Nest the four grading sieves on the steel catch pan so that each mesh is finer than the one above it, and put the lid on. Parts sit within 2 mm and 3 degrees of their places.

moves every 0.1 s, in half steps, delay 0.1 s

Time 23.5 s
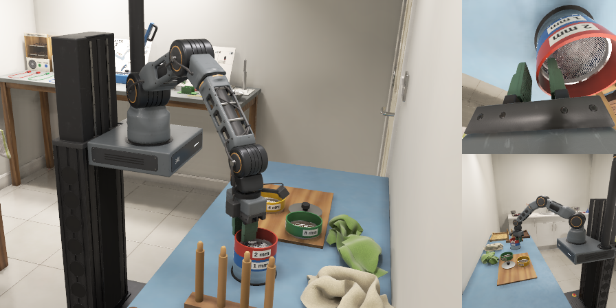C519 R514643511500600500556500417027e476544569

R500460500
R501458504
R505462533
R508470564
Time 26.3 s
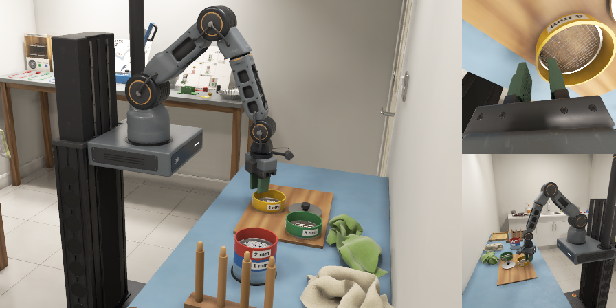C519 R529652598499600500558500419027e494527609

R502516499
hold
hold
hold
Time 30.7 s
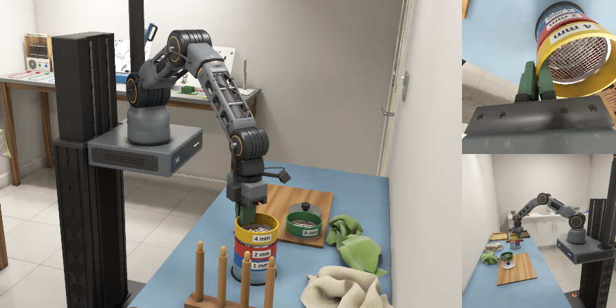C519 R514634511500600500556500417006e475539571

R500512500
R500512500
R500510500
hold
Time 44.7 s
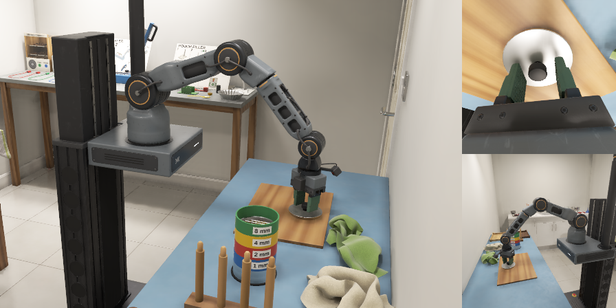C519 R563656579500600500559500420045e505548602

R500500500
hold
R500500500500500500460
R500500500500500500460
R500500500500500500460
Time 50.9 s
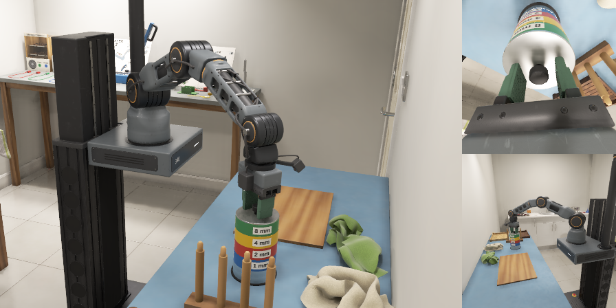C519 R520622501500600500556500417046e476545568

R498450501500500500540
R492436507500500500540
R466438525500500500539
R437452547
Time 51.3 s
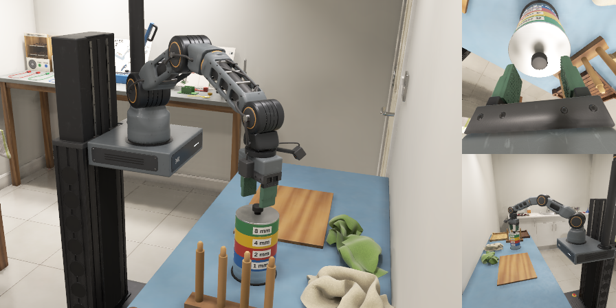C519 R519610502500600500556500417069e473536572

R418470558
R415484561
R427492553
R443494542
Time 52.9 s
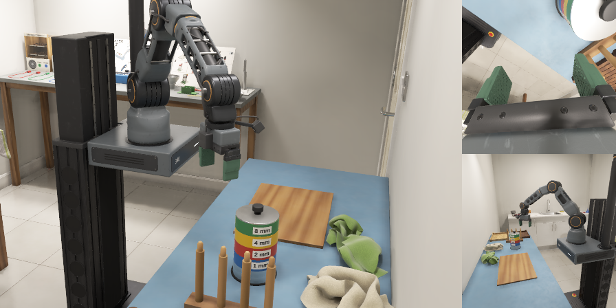C519 R497604518500600500556500417094e460517585

done
